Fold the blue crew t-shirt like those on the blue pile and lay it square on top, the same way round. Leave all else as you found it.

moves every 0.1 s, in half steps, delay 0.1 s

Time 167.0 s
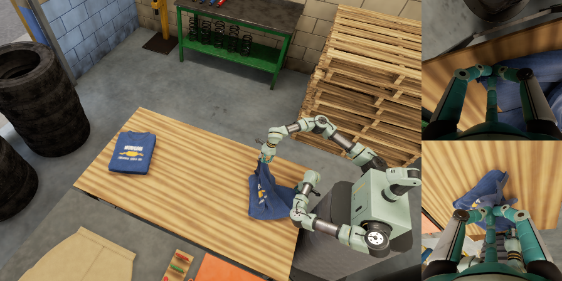C553 R601842468490599487595513530000t500493644i507506644m495501642e675781494 L670898438500600500483500401002t500510644i506497643m491495643e639840375

Lt500483490i480511485m521512485
Lt500485491i482510487m519511487
Lt500486492i483510488m518510488
Lt500487493i484509489m517509489
Lm516509490
Lt500488493i485508490
Lm515508491
Lt500489494i486508491
Lm514508491
Li487507492m514508492
L501502497
Lt500490495m513507492
Lm514507492
Lt500480488i477513481m524513482
Lt500473480i469518469m532518470
L501500497t500473480i468518469
Lt500473480m532518470
hold
L501502497
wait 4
L497490499
L494482500
L490474503
L489468504
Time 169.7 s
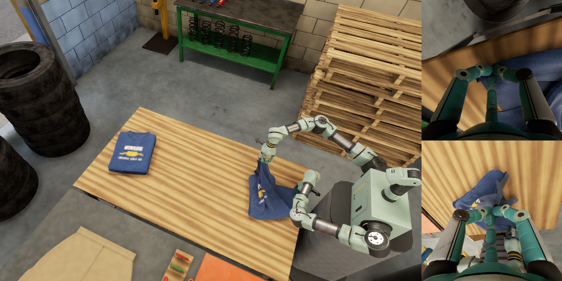C553 R601842468490599487595513530000t500493644i507506644m495501642e675781494 L669896438500600499483499401001t500510644i506497643m491495643e638839376

L481464506
L473460508
L466458511502498499500
L464460511
L473470506
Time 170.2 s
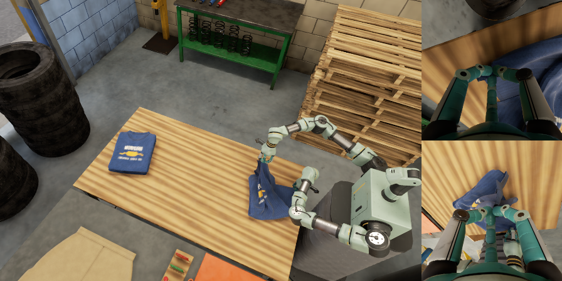C553 R601842468490599487595513530000t500493644i507506644m495501642e675781494 L664889440500600500484500401001t500510644i506497643m491495643e635834376

hold
L496490499
hold
hold
hold
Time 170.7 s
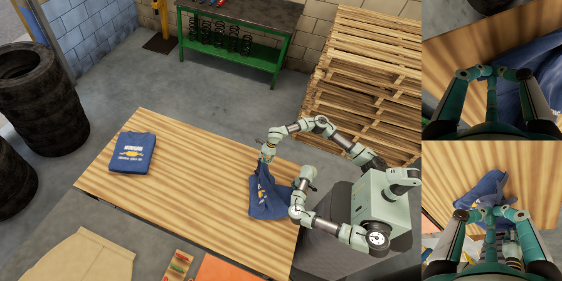C553 R601842468490599487595513530000t500493644i507506644m495501642e675781494 L662887441500600500484500401001t500510644i506497643m491495643e635832376

L489500504500498500500
L475504508
L464506511499496503500
L458508513
L460516512501496502500
L462524512500496500500
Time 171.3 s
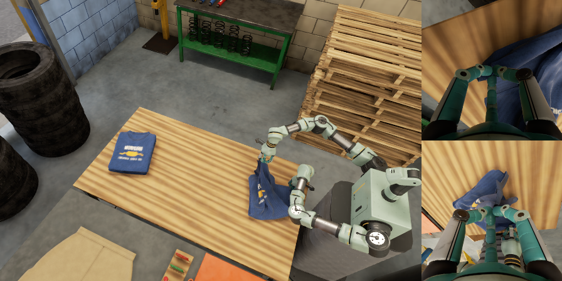C553 R601842468490599487595513530000t500493644i507506644m495501642e675781494 L656888443500600499486499401001t500510644i506497643m491495643e634831377

L464530511
L466530511500496500500
L477522507
hold
hold
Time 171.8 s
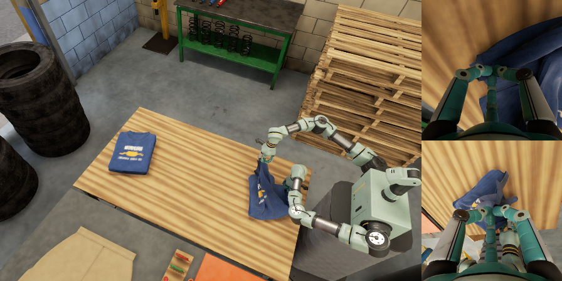C553 R601842468490599487595513530000t500493644i507506644m495501642e675781494 L649894446500600499488499401001t500510644i506497643m491496643e636833377

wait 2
L499498498
L499498498502500499500t500480486i476514479m525514479
L497498499t500499497i496502495m506503495
L497496499t500517502i516490503m487492503
L492492500t500520503i520487504m482489504
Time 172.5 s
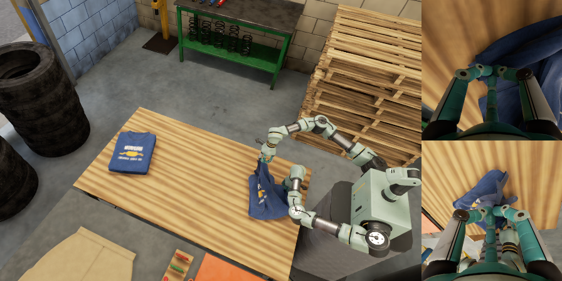C553 R601842468490599487595513530000t500493644i507506644m495501642e675781494 L649894446500600500488500401004t500512644i507497642m491495643e636833377

L488484502t500520503i521487504m481488504
L492472502501498502500t500508501i510494502m491494502
L501462502501496502500t500501500
L508454500i499500500
L513454496500494500500i499501500m501501500
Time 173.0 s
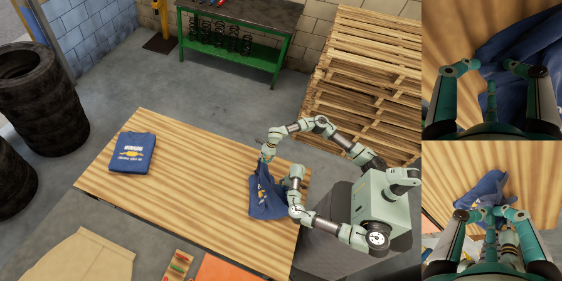C553 R601842468490599487595513530000t500493644i507506644m495501642e675781494 L648890447499600500490500401046t500531647i527484647m473484647e634830377

L521466493500492500500
L528480489500490500500
L532490488500490500500
L534494487500492500500
L526496490
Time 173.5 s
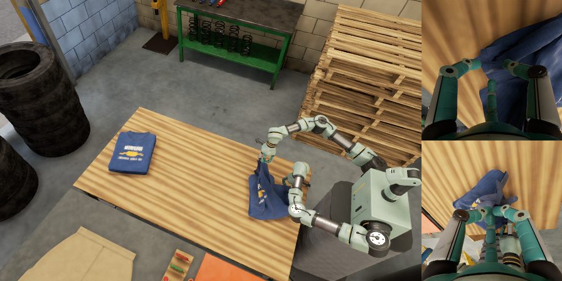C553 R601842468490599487595513530000t500493644i507506644m495501642e675781494 L653886445499600500495500400044t500530647i526485647m474485647e634829378

hold
hold
hold
hold
L506508494502496499500t500499500i499500500
L512518492501494497500
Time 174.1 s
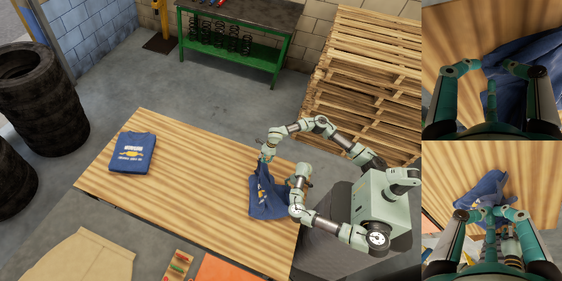C553 R601842468490599487595513530000t500493644i507506644m495501642e675781494 L654886445499600500496500400044t500530647i526485647m474485647e634830378

L515528489499494498500
L517530488499494498500
L514522491
hold
hold
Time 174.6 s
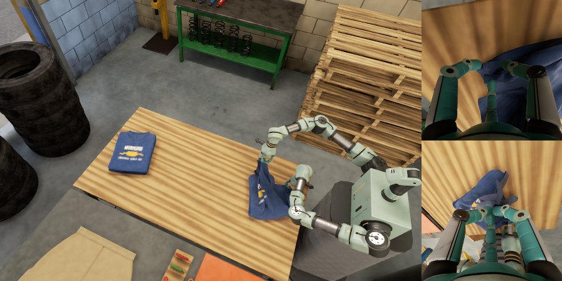C553 R601842468490599487595513530000t500493644i507506644m495501642e675781494 L657891444501600500500500400043t500529646i525485647m474485647e636834376

L501498497
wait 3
L501508497
L501520497
L501532497
L501534497
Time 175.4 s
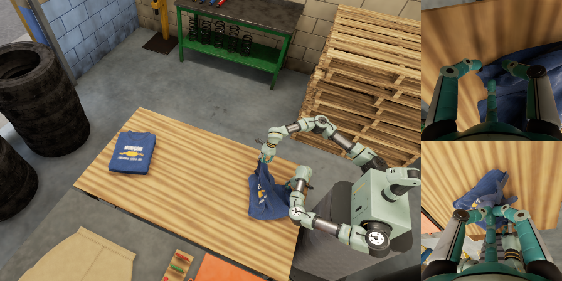C553 R601842468490599487595513530000t500493644i507506644m495501642e675781494 L657894443501600500500500400043t500529646i525485647m474485647e637836376

L501528497
L501518497
L501512497
L503508495
L503506495
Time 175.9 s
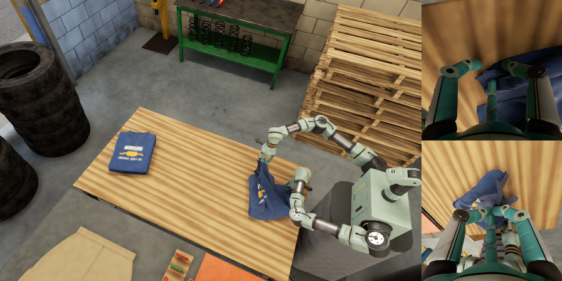C553 R601842468490599487595513530000t500493644i507506644m495501642e675781494 L657897444500600501500501400042t500530646i525485647m475486646e638838376

hold
Lm499498501
hold
Lm498498502
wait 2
Lt500495500i496503500m502500502
L503504495m503501501
Lt500495500i496503500
Lt500499500i499500500m500499501
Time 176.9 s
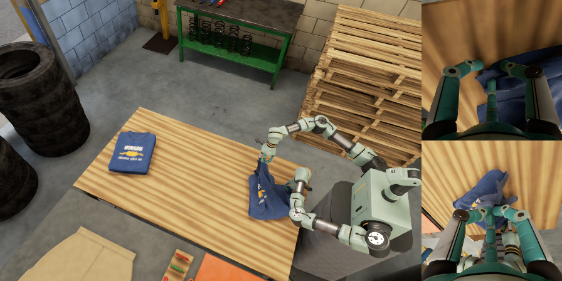C553 R601842468490599487595513530000t500493644i507506644m495501642e675781494 L657897444500600501500501400034t500524647i521488647m477487646e638838376

L505502494t500486495i483510492m517509493
Lt500475487i470517480m530517482
Lt500473485i468518476m533519477
Lt500487493i484509490m517510490
L501498497t500493498i491505496m510505496
Lt500497500i496502500m504502500
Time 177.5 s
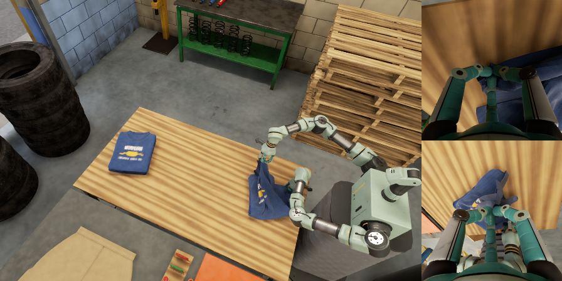C553 R601842468490599487595513530000t500493644i507506644m495501642e675781494 L657898443501600500500500400004t500512643i508496641m491495641e638838376

Lt500499501i498500501m502501501
Lt500501501i501499502m499499502
Lt500493497i492504496m508504496
L501500497t500483491i481511486m519511487
L501502497t500480488i477513482m523513483
Lt500482490i478512484m521512485
L501502497t500484491i480511486m519511487
L501502497t500485492i482510488m517510489
Lt500487493i484509490m515509491
L501504497t500488494i486508491m514508492
Lt500489494i487507492m512507493
L501502497t500491496i489506494m510505495
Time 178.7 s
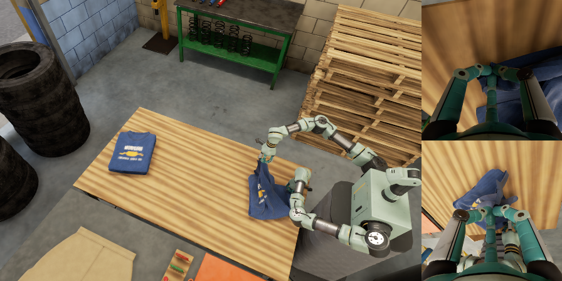C553 R601842468490599487595513530000t500493644i507506644m495501642e675781494 L657898443501600500500500400004t500511645i508496644m491495643e638838376

Lt500492497i491505496m508504496
Lt500493497i492504496m507504497
Lt500495498i494503497m505503498
Lt500497499i497502499m503501500
Lt500498500i498500500m501500501
Lt500499500i500500501m500499501
Li500499501m499499501
Lt500493497i492504496m507504497
Lt500482490i479512485m519511487
Lt500472481i468518470m530517473
L501502497t500470478i466519466m532518469
hold
Lm532518470
hold
hold
L501504497
hold
L501502497
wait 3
R506492498501502502500 L501476496500502500500
R508488500501504502500 L500450492501504502500
R509484501501506502500 L499428490501506502500
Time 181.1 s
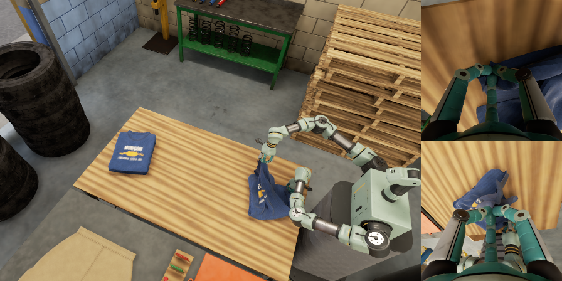C553 R602842468490599487595514529000t500493644i507506644m495501642e676781494 L657895443501600500500500400002t500510645i507496644m492496643e637837376

R511482501501506502500 L498418488501508502500
R516480503501506502500 L497420484500518500500
R518478505502506499500 L495428478500530500500
R521476506502508499500 L494434475500538500500
R523476506500508500500 L494436473500542500500i467519467
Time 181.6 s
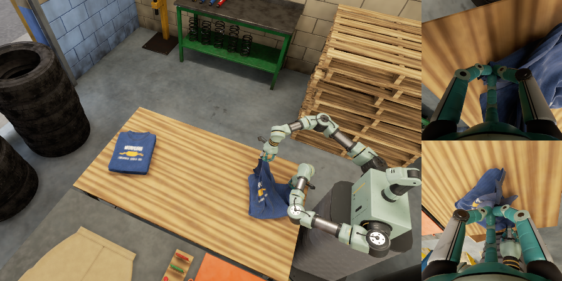C553 R604839470489599488596514525000t500493644i507506644m495501642e678779496 L656881440500600500486500401002t500510645i507496644m492496643e631827375

R523476506500508500500 L494436473500544500500
R523476506500508500500 L496436472500544500500
R523476506 L494438473500544500500
R523476507500506500500 L494440473500544500500
R523478507500506500500 L494440473500544500500
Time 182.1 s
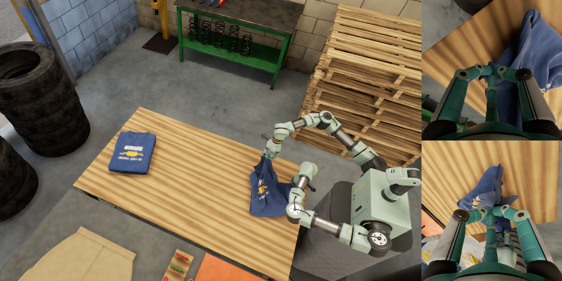C553 R608835471488599489597514520000t500493644i507506644m495501642e683776499 L655869436500600501457500410002t500510645i507496644m492496643e625816372

R523478506500508500500 L496440472499542498500
R523476506500508500500 L496438472499542498500
R523476506500508500500 L496438472500544500500
R523476506500508500500 L494438473500544500500
R523476507502508499500 L493440471498544501500
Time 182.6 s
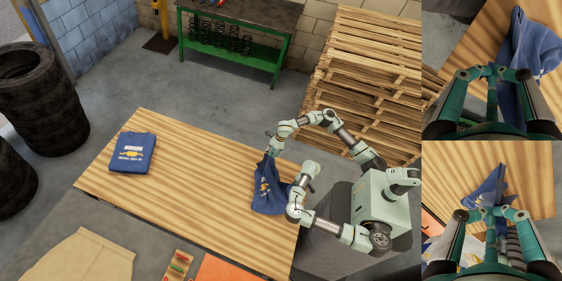C553 R613830473487599489598514514000t500493644i507506644m495501642e687774502 L653856430500600501430501428002t500510645i506496644m492497643e621806368

R523476507500508500500 L489446464498544501500
R525474505500508500500 L483450453499546503500
R525474505500508500500 L480454448499546503500
R525472505500508500500 L478456444499548504500
R525474505501508502500 L478458444499548504500
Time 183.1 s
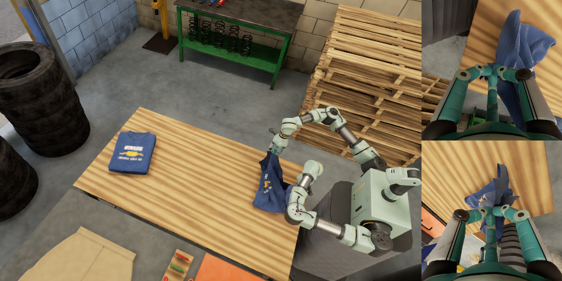C553 R617826475486599490599514509000t500493644i507506644m495501642e691772504 L649847421499600500412499453002t500510645i506495644m491497643e617796361

R526474504501508502500 L478458444499548504500
R526474504501508502500 L478458444499548504500
R526474504501508502500 L478458444499548504500
R526474504500508500500 L478458442499548504500
R526474504500508500500 L478460442499546504500
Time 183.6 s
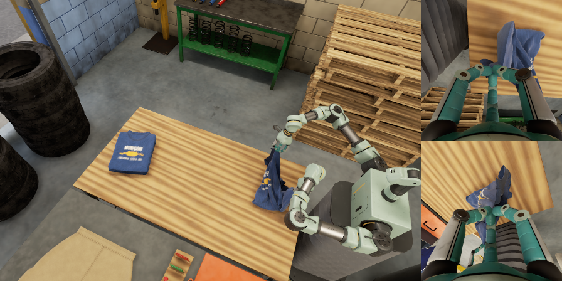C553 R622821477485598491599516503000t500493644i507506644m495501642e696770507 L645839411496600501401496485002t500510645i506495644m491497643e614786350

R525472505500508500500 L478460442499546503500
R525472505501508502500 L478458442497546503500
R526472504501508502500 L478458442499548504500
R526472504501508502500 L478456442499548504500
R526472504501508502500 L478458442499548504500
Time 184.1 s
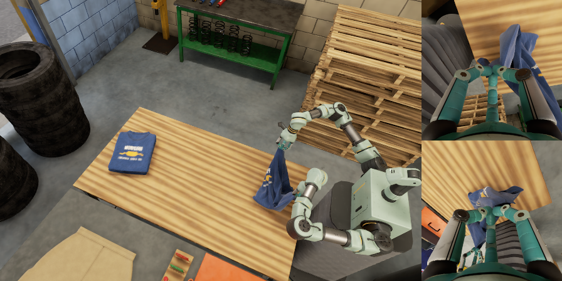C553 R626816478483598492599517498000t500493644i507506644m495501642e701768509 L640832400493600502402493517002t500510645i505495644m491498643e613778338

R525472505501508502500 L478458442499546504500
R526476502503508501500 L476462443497546505500i469520468
R527478500503506501500 L475464445497544505500
R527480500505506503500 L473468446495542506500
R527480498505506503500 L471468446496540508500
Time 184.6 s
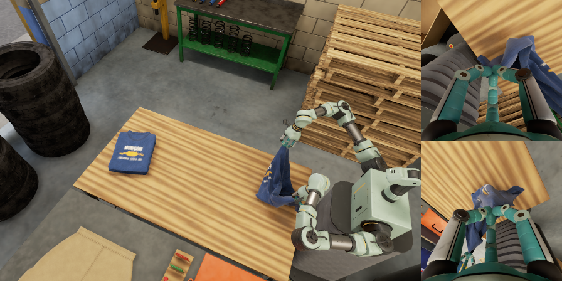C553 R631812479481598494598518494000t500493644i507506644m495501642e706766510 L635825389491600503412490546002t500510645i505495644m491498643e614770324

R529482497507506502500 L470470444496540508500
R529482497507508502500 L470470444496540508500
R529482497507508502500 L472470444496540508500
R529482497507508502500 L472470444496542508500
R529480497507506502500 L471470446496542508500
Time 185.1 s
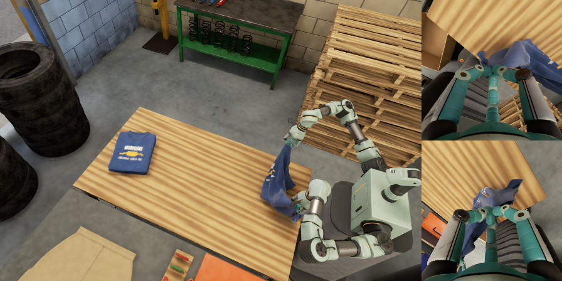C553 R636810479480598499597520490000t500493644i507506644m495501642e710764511 L629820380487599503426488567002t500510645i505495643m491498643e617765311

R529480497507506502500 L471470446496540508500
R529482497507506502500 L471470448496540508500
R527482498507506502500 L471470446496540508500
R527482498507506502500 L471472446496540508500
R529482497504506501500 L471470446496540508500
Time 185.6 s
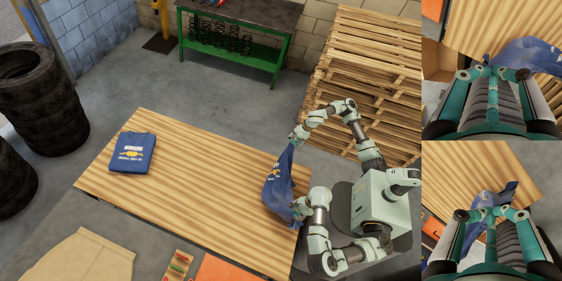C553 R641807480478597504597522487000t500493644i507506644m495501642e713762512 L623814370483598505448487585002t500510645i505494643m491498643e622762297

R529480499505508503500 L471472446496540508500
R529480499505508503500 L471470448496540508500
R529480499505508503500 L473470452494538508500
R529480497503506503500 L474468458494536508500
R528480496501506504500 L475468462493534511500
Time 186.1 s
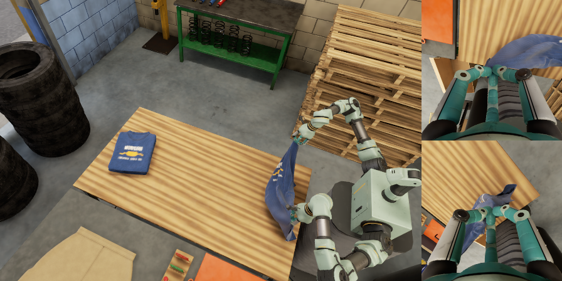C553 R646803480477597508595524483000t500493644i507506644m495501642e717761513 L617809360480598507473488596002t500510645i505494643m491499643e628760286

R528478496501506504500 L476466463495534510500
R528478496500506506500 L477466465495532510500
R528478496500506506500 L477466465495532510500
R528478496500506506500 L479466465495532510500
R528478496501506504500 L477464465493532511500
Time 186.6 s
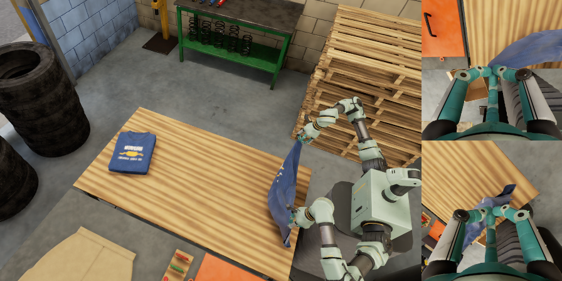C553 R651800479473596510594528479000t500493644i507506644m495501642e722760513 L612803353475596508496490599002t500510645i505494643m491499643e633759279

R528478496501506504500 L476464463493532511500
R528480496499506504500 L479466465495530510500
R522484497 L485476473496522508500
hold
hold
